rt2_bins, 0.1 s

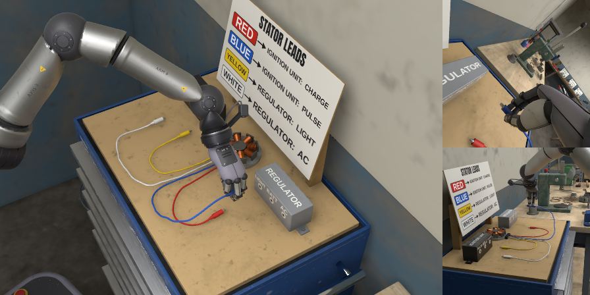R 378 -547 117, 0 -1 -100, -34 -94 0, 6, tips 12 29 105, 19 47 106, 5 47 106, -8 36 47. Base. Camera -227 -1091 1067, 51 49 -71, 69 -72 0

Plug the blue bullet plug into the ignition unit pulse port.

0 130 136 131 128 128 130 255 128 128 128 128 128 128 128 128 128 128 128 128 128 128 128
